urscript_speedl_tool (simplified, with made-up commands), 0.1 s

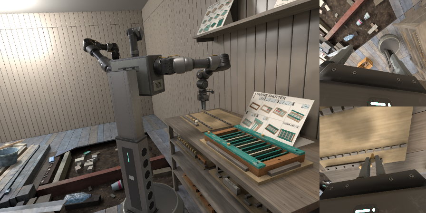R 330 418 1486, 0 100 0, 30 0 -95, 16. L -434 93 1869, 0 100 0, 84 0 -54, 110. Base. Camera 560, -3 24 97, 99 11 0

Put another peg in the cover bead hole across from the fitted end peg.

right: speedl(in_tool([0.057, 0.226, -0.002, 0.00, 0.00, 0.00]), a=5)
right: rq_move(255)
left: speedl(in_tool([0.000, 0.000, 0.000, 0.00, 0.00, 0.00]), a=5)
left: rq_move(0)
set_base([0.000, 0.000, 0.00])
